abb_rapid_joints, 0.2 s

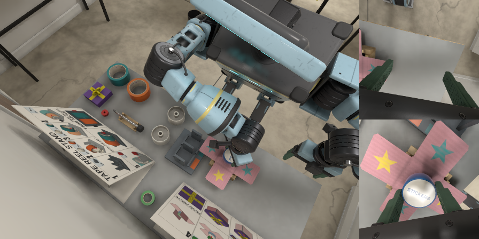R joints 148 -1 -104 96 -66 75 133, 411 81 887, 0 0 -100, -68 -73 0, 58. L joints 133 70 -72 138 113 -105 71, 336 283 952, 0 0 -100, 2 100 0, 94. Torso joints 304. Base. Camera 682 40 1644, -34 -24 -91, -56 83 -1
T_ROB_R: MoveAbsJ [147.8,-0.9,-104.2,96.0,-66.4,74.5,133.3], vmax, fine, tool0;
T_ROB_R: g_MoveTo 57.6;
T_ROB_L: MoveAbsJ [132.7,69.7,-71.7,138.3,112.8,-105.0,71.1], vmax, fine, tool0;
T_ROB_L: g_MoveTo 93.8;
Set_torso [304.2];
Set_base [0.0,0.0,0.0];

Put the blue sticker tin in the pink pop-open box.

T_ROB_R: MoveAbsJ [147.3,-1.1,-104.6,95.7,-66.9,74.2,133.1], vmax, fine, tool0;
T_ROB_R: g_MoveTo 47.8;
Set_base [-0.1,-0.1,0.0];
